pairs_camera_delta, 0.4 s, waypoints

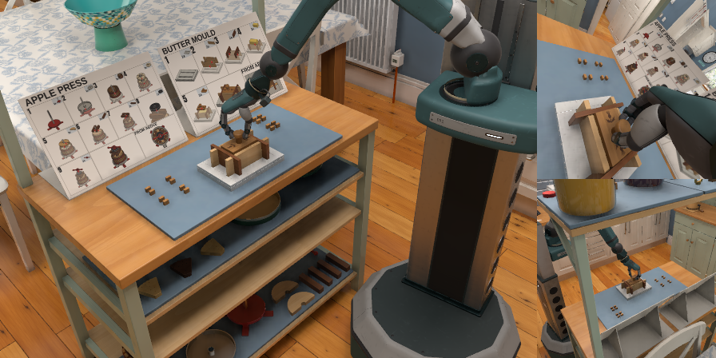R -88 -129 1614, 6 81 58, -98 -8 20, 23, tips 16 25 125, 22 63 125, 4 64 125. Base. Camera 961, -4 -81 -59

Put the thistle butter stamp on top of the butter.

position x=+1 y=+2 z=+1 rotation rx=+0.1 ry=+0.1 rz=+0.0 grip=-15 thumb thumb_x=+1 thumb_y=+8 thumb_z=-1 index index_x=+0 index_y=-5 index_z=-1 middle middle_x=+0 middle_y=-2 middle_z=-1 | base forward=+0 left=+0 turn_left=+0.0
